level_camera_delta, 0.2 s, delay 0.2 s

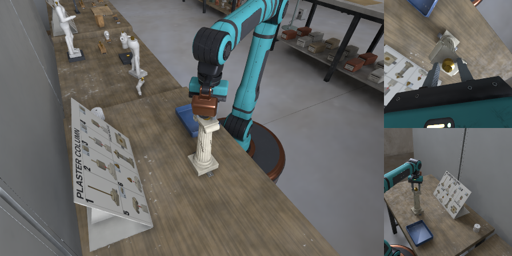R 55 458 558, 0 100 -1, 98 0 -18, 42. Camera 717, 1 68 73, 100 -2 0

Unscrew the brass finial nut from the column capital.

R501500500500596500500
